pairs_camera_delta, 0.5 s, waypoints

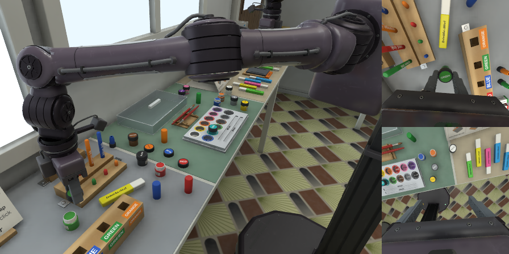R 306 -323 1059, -4 85 52, 56 -41 72, 110. L -262 146 575, -3 85 52, 66 41 -63, 34. Base. Camera 529, 4 -85 -52

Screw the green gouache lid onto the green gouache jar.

R: position x=+0 y=+0 z=+1 | L: position x=-24 y=+23 z=-13 rotation rx=+0.1 ry=-7.3 rz=-4.7 grip=-10 | base forward=+0 left=+0 turn_left=+0.0
